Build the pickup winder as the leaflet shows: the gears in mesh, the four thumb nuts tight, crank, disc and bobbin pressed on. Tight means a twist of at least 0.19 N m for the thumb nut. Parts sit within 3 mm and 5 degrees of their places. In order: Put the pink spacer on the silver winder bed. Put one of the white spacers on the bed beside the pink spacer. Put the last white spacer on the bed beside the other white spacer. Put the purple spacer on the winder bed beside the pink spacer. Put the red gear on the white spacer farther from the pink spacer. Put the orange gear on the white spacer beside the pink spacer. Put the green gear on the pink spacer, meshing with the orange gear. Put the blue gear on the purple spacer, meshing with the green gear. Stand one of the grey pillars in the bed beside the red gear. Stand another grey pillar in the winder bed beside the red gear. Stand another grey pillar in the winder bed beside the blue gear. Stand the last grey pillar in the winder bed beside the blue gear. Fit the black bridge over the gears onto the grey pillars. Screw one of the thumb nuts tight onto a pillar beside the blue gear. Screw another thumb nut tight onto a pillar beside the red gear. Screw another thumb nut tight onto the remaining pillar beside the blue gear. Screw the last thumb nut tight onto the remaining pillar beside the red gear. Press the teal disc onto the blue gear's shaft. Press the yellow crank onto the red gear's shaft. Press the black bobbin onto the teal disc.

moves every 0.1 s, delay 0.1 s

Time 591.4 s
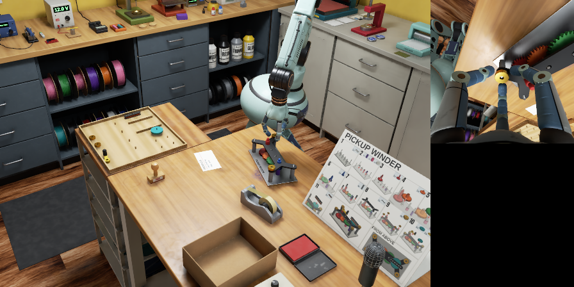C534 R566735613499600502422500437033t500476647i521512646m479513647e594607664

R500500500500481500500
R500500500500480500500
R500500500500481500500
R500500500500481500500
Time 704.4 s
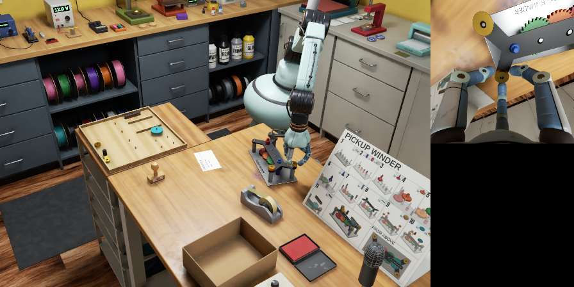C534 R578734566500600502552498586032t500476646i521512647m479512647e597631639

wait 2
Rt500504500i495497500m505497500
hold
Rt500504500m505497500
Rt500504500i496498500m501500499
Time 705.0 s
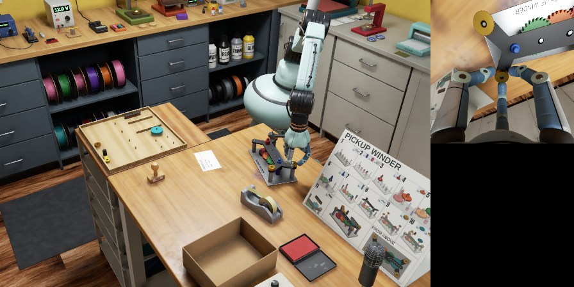C534 R578734566500600502552498586025t500479646i517510647m482510647e597631639

Rt500501500i498499500m503498499
Rt500503498i494497497m508496496
Rt500506497i491495495m512493495
Rm512493494
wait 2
Rm511494495
R500500499500501500500t500507497i490495495m512493494
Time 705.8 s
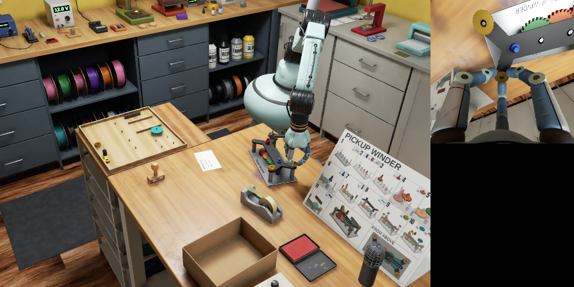C534 R578734566500600502552498586021t500481646i515508646m483509647e597631639

R499500499500510500500t500508496i489494494m514492493
R499500499500522501500t500509496i487493493m515491492
R499500499500535501500
R500499499499546501500
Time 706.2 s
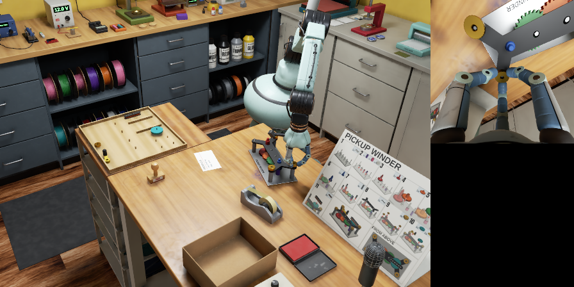C534 R578734566500600502575498566020t500482645i515508646m484510647e597631639

R499499500499551501500
R499500500500552501500
R499500500500552501500
R499499500500552501500
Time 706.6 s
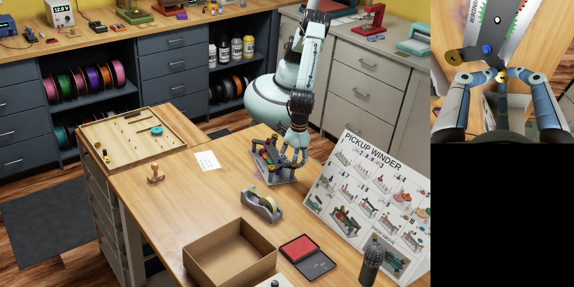C534 R578734566500600501600500496020t500482645i515508646m484510647e597630640

R499499500500551501500
R499500500500552501500i486494493m513489493
R499499500500552501500
R498499500501552501500
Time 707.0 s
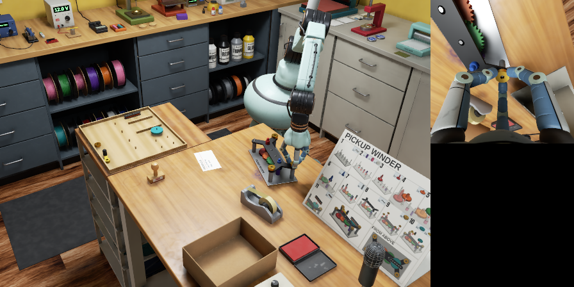C534 R578734566500600501576501435020t500482645i516508646m484510647e597630640

R498499500501552501500
R498499500500552501500
R499499501500551501500
R499499501500552501500
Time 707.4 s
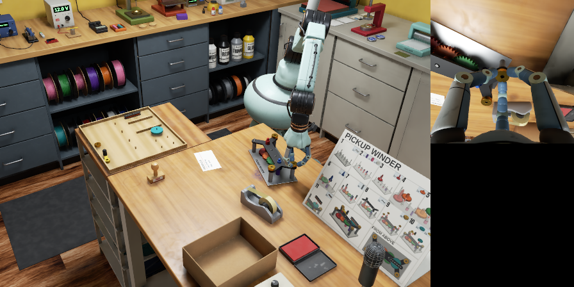C534 R578734566500600502509502400020t500482646i516508646m485509647e597631639

R498499501500552501500
R498499501500552501500i484494492m512490493
R499499501501552501500
R499499501501552501500
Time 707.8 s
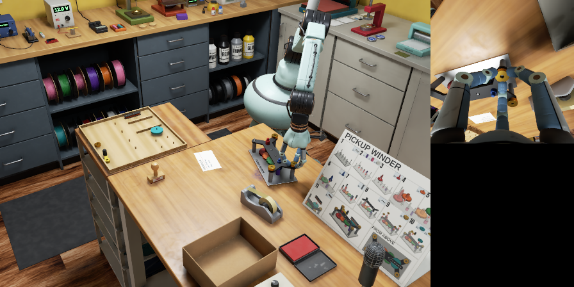C534 R578734566500600502437502422020t500482646i516508646m485509647e597631639

R499499501500551502500
R499499501500551502500
R499499502500552501500
R499499502500552501500
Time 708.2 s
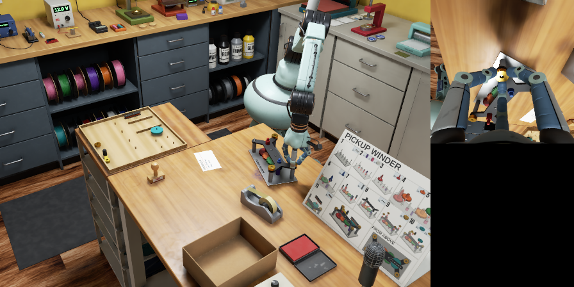C534 R578734566500600502401500488020t500481646i515508646m484508647e597631639

R499499501500551501500
R499499501500552501500
R500499501500551501500i486496493
R500499501500551501500
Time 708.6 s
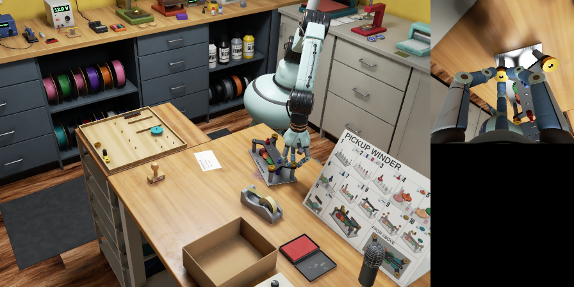C534 R577734566500600502420499560020t500481646i515508646m484508647e597631639

R500499501500552501500
R500499501500550501500
R500499500500540501500
R500499500500529501500
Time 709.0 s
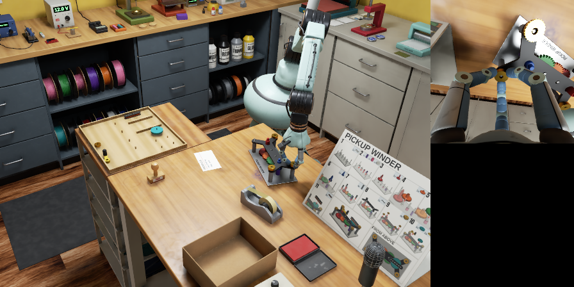C534 R578734566500600502487499599020t500481646i514508646m483508647e597630640

R500499500500516500500t500508497i489495495m512493494
Rt500506497i492496496m510495495
hold
Rm510494495
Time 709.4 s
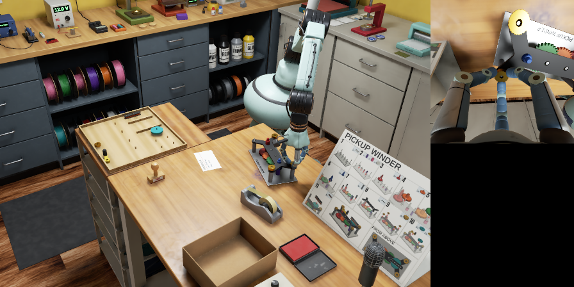C534 R578734566501600501501499600021t500481646i514509646m483508647e597630640

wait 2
Rt500503499i496498498m505497498
Rt500501500i499500500m501500500
Rt500498500i502501500m498501500
Rt500496500i503502500m497502500
hold
Rt500499500
Ri503502500m498502499
Rt500500501
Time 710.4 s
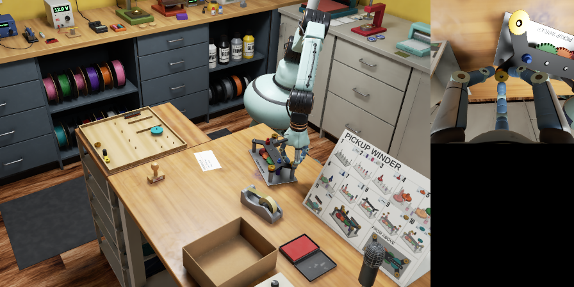C534 R578734566501600501501499600028t500477646i518511646m480510647e597630640

Rm499501499
Rt500499500m500501500
Ri501500500
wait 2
R500500500500489500500
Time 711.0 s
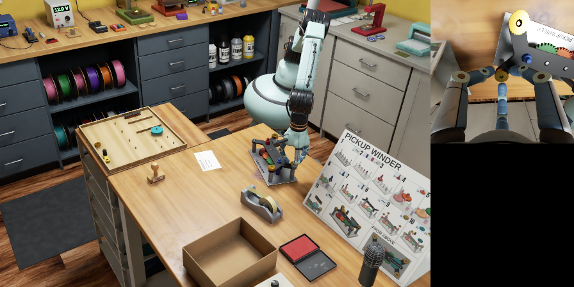C534 R578734566501600501501499600032t500476646i521512646m479512647e597630640

R500500500500476500500
R500500500500463500500
R500500500500453499500
R500500500500448499500
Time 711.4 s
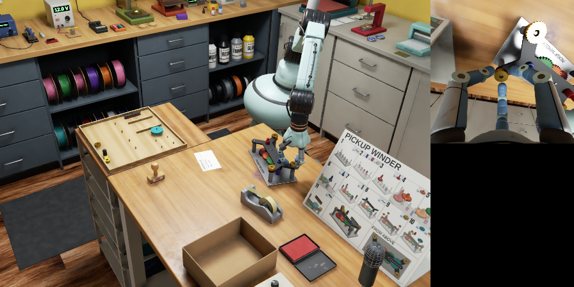C534 R578734566500600502452499588032t500476646i521512646m479512647e597630640

R500500500500447499500
R500500500500447499500
R500500500499447499500
R500500500499447499500
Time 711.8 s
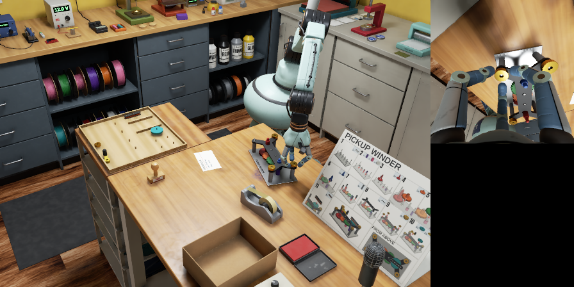C534 R578734566500600502407500537032t500476646i521512646m479512647e597631640

R500500500500447499500
R500500500500447499500
R500501500499447499500
R500500500499447499500
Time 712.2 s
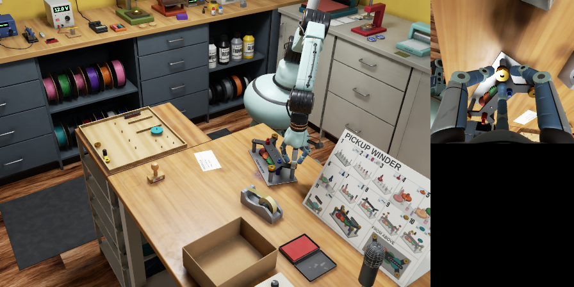C534 R578734566501600501413501451032t500476646i521512646m479512647e597630640

R500500500500447500500
R499500500500448500500
R500500500500447499500
R500500500500448499500
